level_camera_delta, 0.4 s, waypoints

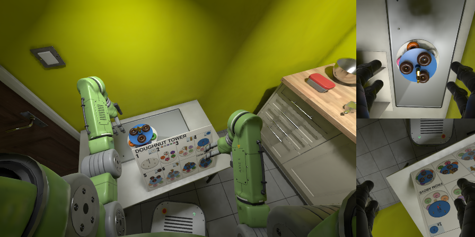R 199 603 227, 0 100 0, -100 0 8, 126, tips 18 -74 147, 18 74 147, -18 74 147, -18 -74 147. L -320 625 418, 7 100 2, -34 1 94, 109, tips 19 63 147, 18 -62 147, -18 -63 147, -18 62 147. Base. Camera 884, 0 81 58, 100 0 0

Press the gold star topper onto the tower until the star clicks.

done
